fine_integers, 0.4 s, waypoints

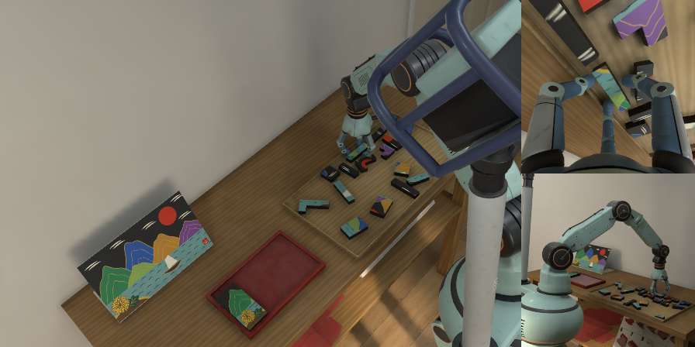R 531 -188 23, 0 0 -100, -47 88 0, 46, tips 0 -31 147, 27 15 146, -27 16 147. Base. Camera -226 748 1221, 56 -40 -73, -69 -71 -13
53061,-18817,2348,7596,-30464,-34,4624,0,-3102,14698,2704,1535,14619,-2699,1572,14660,0,0,0

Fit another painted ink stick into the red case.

53045,-18813,2329,7594,-30467,-34,3402,0,-2251,14699,2133,1222,14666,-2114,1220,14661,6,14,4
